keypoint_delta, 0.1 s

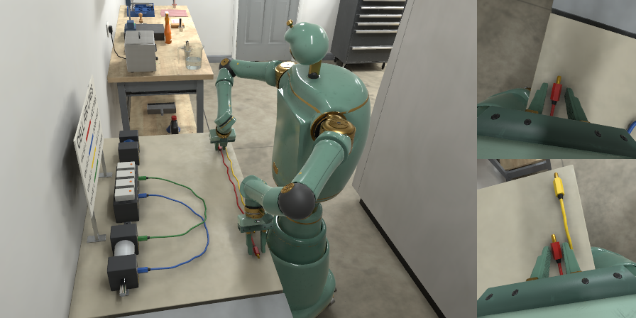R -33 968 1502, -9 91 41, 97 0 23, 24. L 112 968 883, 9 90 -42, -98 0 -22, 34. Base. Camera 1843, 3 57 82, 100 -5 0

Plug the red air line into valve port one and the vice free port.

R500500500523501505476501494 L500501499533501509466501494
